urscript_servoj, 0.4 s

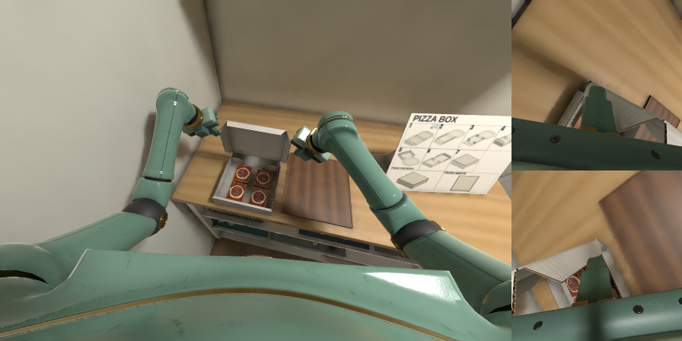R joints 31 22 -36 111 64 -112 109, 481 -122 1056, 44 19 -88, -39 -84 -38, 0. L joints 32 7 -7 92 60 -113 63, 560 180 1055, 42 -29 -86, 16 -91 38, 0. Torso joints 488. Base. Camera 97 4 1513, 55 3 -83, 5 -100 0
servoj([0.5384, 0.3862, -0.6305, 1.9375, 1.1177, -1.9477, 1.9054]) # right
rq_move(255) # right
servoj([0.5533, 0.1139, -0.1261, 1.5999, 1.0539, -1.9658, 1.1048]) # left
rq_move(255) # left
set_torso([0.488])
set_base([0.000, 0.000, 0.0000])

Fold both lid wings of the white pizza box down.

servoj([0.5947, 0.3429, -0.6371, 1.8287, 1.0893, -1.8973, 1.8490]) # right
servoj([0.5365, 0.0986, -0.1070, 1.6155, 1.0549, -1.9396, 1.1387]) # left
rq_move(254) # left
